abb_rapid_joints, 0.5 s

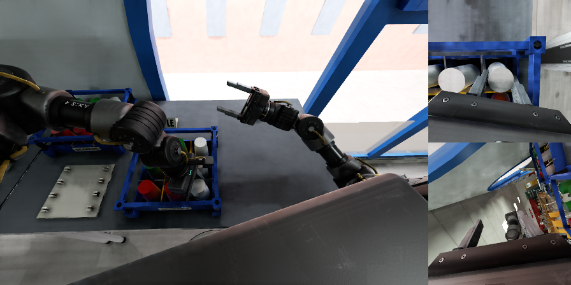R joints 13 40 -11 119 -28 21 -18, 500 -176 1122, 40 87 30, -14 38 -91, 76. L joints 92 5 -102 125 -60 -6 -93, 317 -28 937, -14 -30 -95, -87 49 -3, 48. Torso joints 764. Base. Head -17 54. Camera 119 -21 1450, 56 -17 -81, -29 -96 0
T_ROB_R: MoveAbsJ [12.6,40.0,-10.9,118.7,-27.8,21.5,-17.7], vmax, fine, tool0;
T_ROB_R: g_MoveTo 75.7;
T_ROB_L: MoveAbsJ [91.8,5.4,-102.4,124.7,-59.7,-6.3,-93.0], vmax, fine, tool0;
T_ROB_L: g_MoveTo 47.6;
Set_torso [763.7];
Set_base [0.0,0.0,0.0];
Set_head [-17.1,54.4];

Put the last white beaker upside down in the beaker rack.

T_ROB_L: MoveAbsJ [91.6,5.2,-102.6,124.9,-59.8,-7.0,-92.8], vmax, fine, tool0;
T_ROB_L: g_MoveTo 59.7;
